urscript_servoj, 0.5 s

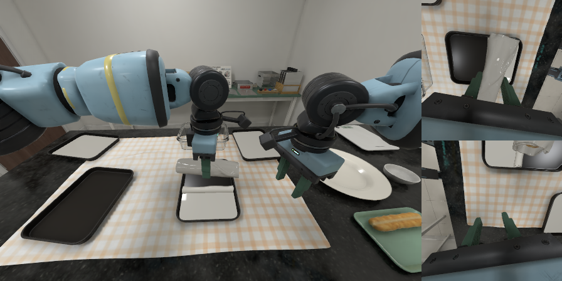R joints 153 44 -110 117 -67 84 -40, 431 -189 123, 0 -1 -100, 95 31 0, 44. L joints 140 13 -97 90 111 -88 -21, 482 10 126, 0 0 -100, -99 10 0, 40. Torso joints 385. Base. Head 0 35. Camera 210 1 405, 82 0 -57, 0 -100 0
servoj([2.6636, 0.7617, -1.9168, 2.0441, -1.1620, 1.4667, -0.6992]) # right
rq_move(153) # right
servoj([2.4465, 0.2308, -1.6973, 1.5719, 1.9413, -1.5379, -0.3597]) # left
rq_move(162) # left
set_torso([0.385])
set_base([0.000, 0.000, 0.0000])
set_head([0.0017, 0.6118])

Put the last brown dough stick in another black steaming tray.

servoj([2.6646, 0.7634, -1.9166, 2.0465, -1.1620, 1.4667, -0.6982]) # right
servoj([2.4477, 0.2305, -1.6967, 1.5733, 1.9419, -1.5383, -0.3582]) # left
rq_move(167) # left
set_base([0.001, -0.023, -0.0003])
